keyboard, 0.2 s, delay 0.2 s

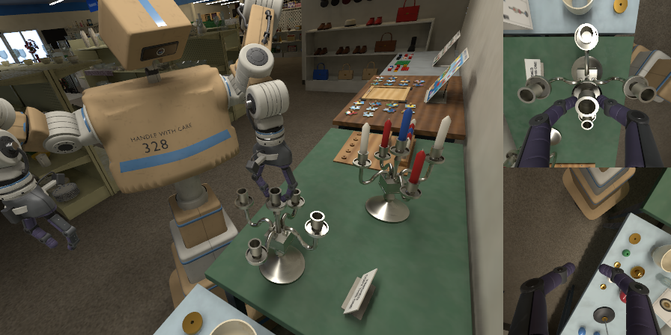R -474 376 369, 1 100 0, 98 -1 -20, 36, tips 0 -27 146, 0 26 146. L 13 376 470, 0 100 0, -85 0 53, 27, tips 0 22 146, 0 -22 147. Base. Camera 637, -6 53 85, 99 12 0

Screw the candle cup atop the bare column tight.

L> z13
